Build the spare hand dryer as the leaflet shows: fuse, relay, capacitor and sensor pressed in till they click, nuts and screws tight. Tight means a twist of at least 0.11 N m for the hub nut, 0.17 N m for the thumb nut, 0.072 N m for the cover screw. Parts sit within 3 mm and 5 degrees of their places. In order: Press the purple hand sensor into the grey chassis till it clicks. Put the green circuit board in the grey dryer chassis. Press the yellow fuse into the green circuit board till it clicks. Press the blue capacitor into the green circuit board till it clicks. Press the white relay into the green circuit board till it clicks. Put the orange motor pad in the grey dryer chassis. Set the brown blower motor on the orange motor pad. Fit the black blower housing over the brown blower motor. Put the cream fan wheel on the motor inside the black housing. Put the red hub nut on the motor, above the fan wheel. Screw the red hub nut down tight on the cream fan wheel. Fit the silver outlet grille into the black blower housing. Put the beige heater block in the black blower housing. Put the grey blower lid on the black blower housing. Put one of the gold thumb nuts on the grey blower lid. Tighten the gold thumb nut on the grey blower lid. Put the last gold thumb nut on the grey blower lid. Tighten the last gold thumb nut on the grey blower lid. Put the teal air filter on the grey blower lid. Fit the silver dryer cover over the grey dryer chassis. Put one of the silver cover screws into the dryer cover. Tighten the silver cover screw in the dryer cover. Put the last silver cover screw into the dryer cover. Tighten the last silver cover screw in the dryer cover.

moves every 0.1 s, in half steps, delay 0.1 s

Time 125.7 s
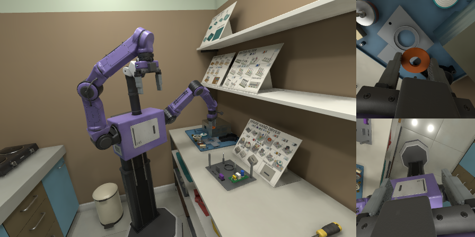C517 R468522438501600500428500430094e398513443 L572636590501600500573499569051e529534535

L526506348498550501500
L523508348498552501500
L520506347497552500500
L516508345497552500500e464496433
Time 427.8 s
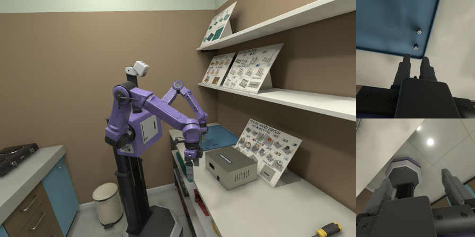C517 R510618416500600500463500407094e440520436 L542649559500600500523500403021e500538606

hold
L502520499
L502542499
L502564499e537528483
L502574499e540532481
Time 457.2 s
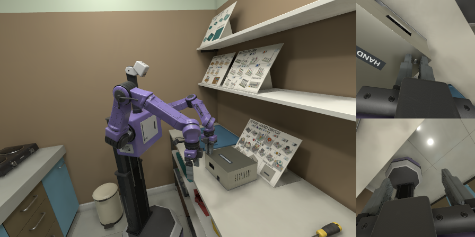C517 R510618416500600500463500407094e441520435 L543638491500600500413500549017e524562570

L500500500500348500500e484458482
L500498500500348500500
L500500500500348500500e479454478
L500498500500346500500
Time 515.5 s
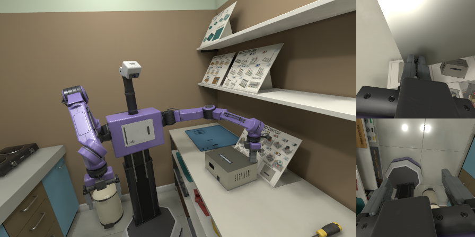C517 R420618380500600500412500453094e380520440 L599638458501600500539500592007e551578527

L497500500500564500509
L497500500500476500500
L498500501500402500500
L500500500500366500500e499492498
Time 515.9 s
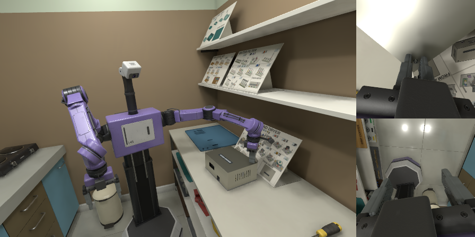C517 R420618380500600500412500453094e379520440 L599638458501600500542500591016e551578527

L500498500498352501500
L500500500498348501500
L500500500500348500500
L500498500500348500500
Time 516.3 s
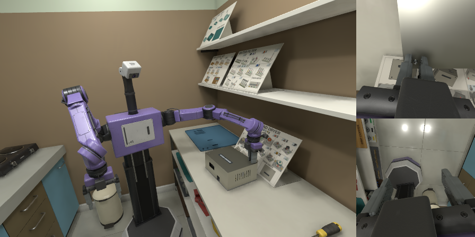C517 R420618380500600500412500453094e380520440 L599638458500600500465501594016e551576527

L500500500501348502500e498492494
L500498500500348500500
L500500500500346500500
L500500500500346500500
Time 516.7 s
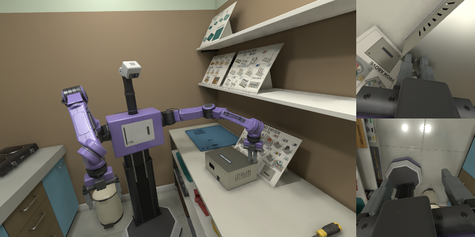C517 R420618380500600500412500453094e379520440 L599638458500600500408500539016e551575526

L498500501500348500500e499490498
L498498501500348500500
L498498501500348500500
L500500500498348501500
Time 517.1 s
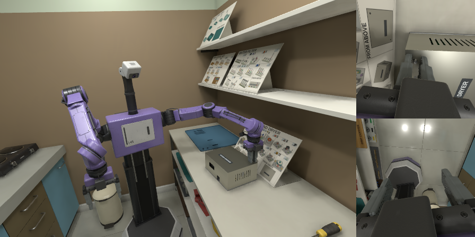C517 R420618380500600500412500453094e380520440 L599638458500600500408500460016e550573526

L500500500500348500500
L500500500500348500500e496486495
L500498500500348500500
L500498500500346500500
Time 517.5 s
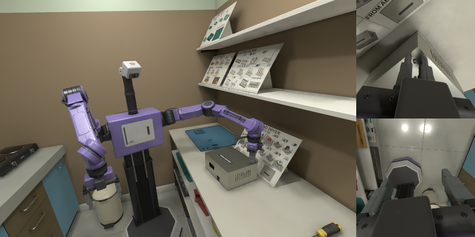C517 R420618380500600500412500453094e380520440 L599638458500600500465500406016e550570525

L500500500500346500500e495486496
L500500500500354500500
L500500500500392500500
hold
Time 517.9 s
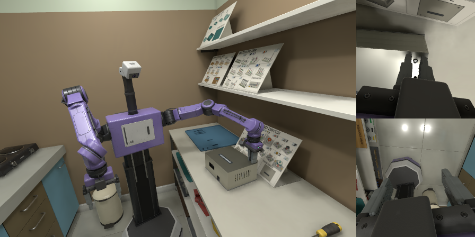C517 R420618380500600500412500453094e380520440 L599638458500600500540500408016e549568524

hold
hold
hold
hold
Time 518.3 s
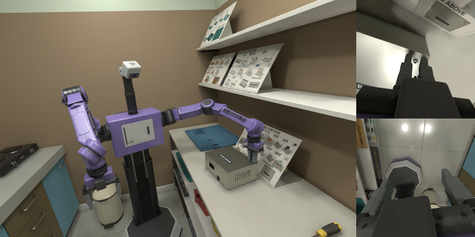C517 R420618380500600500412500453094e380520440 L599638458500600500550500414016e549567524

hold
L498500501500544500484
L498500501500590500500
L498500501500628500500e506518508
L500500500500644500500
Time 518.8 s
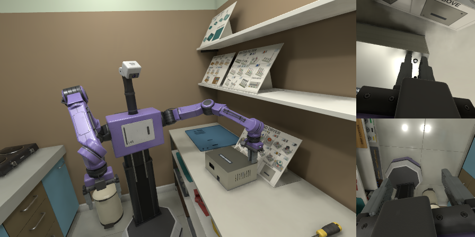C517 R420618380500600500412500453094e380520440 L599638458500600500518500402016e549568524

L500500500500650500500
L500500500500652500500
L500500500500652500500e503516508
L499500498500652500500
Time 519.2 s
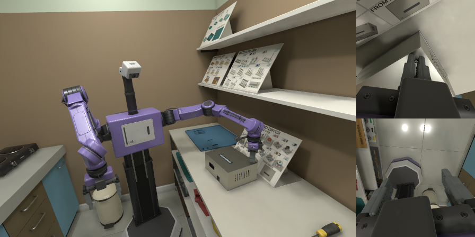C517 R420618380500600500412500453094e380520440 L599638458500600500434500424007e550571526

L499500498500652500500
L499500498500652500500
L499500498500652500500e504520505
L499500498500652500500
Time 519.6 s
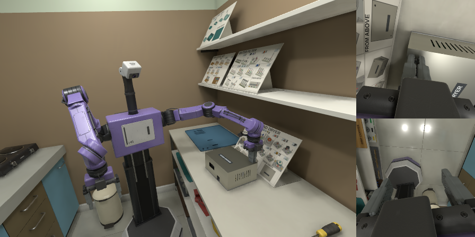C517 R420618380500600500412500453094e380520440 L599638459500600500401500485007e550573526

L499500498500654500500
L499500498500654500500
L496500498500654500500
L496500498500652500500
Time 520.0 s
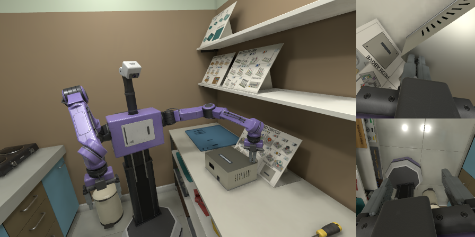C517 R420618380500600500412500453094e380520440 L599638458500600500421500562007e551575527

L496500498500652500500e502516503
L496500498500652500500
L496500498500652500500
L497500500500652500500
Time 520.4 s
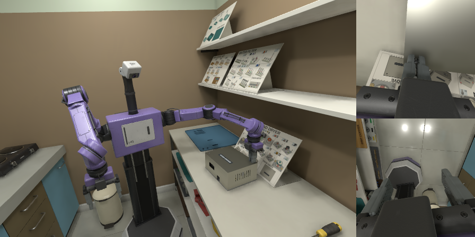C517 R420618380500600500412500453094e380520440 L599638458501600500490500599007e551577527

L497500500501652502500
L497500500501638502515e500512500
L497500500501564502510
L497500500500476500500
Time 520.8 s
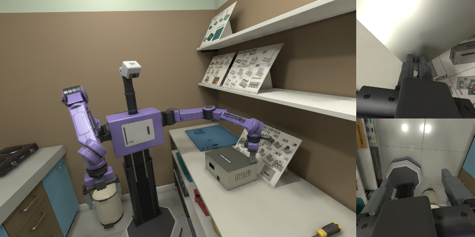C517 R420618380500600500412500453094e380520440 L599638458500600500558500582016e551579527

L498500501500402500500
L498500501500366500500e500496500
L500500500500352500500
L500500500500350500500
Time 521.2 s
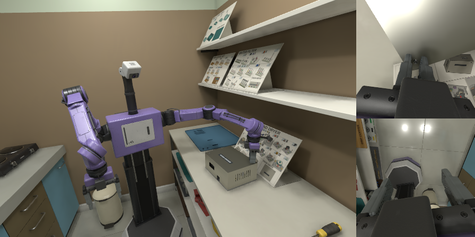C517 R420618380500600500412500453094e379520440 L599638458500600500504500600017e551578527

L500500500500348500500
L500498500500348500500
L500498500500348500500
L500498500500348500500e499490496
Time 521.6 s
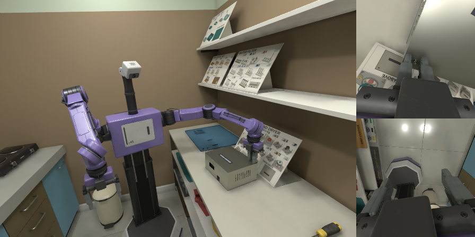C517 R420618380500600500412500453094e379520440 L599638458500600500424500565017e551575526

L500500500500346500500
L500500500500346500500
L498500501500346500500
L498498501500348500500e499490498
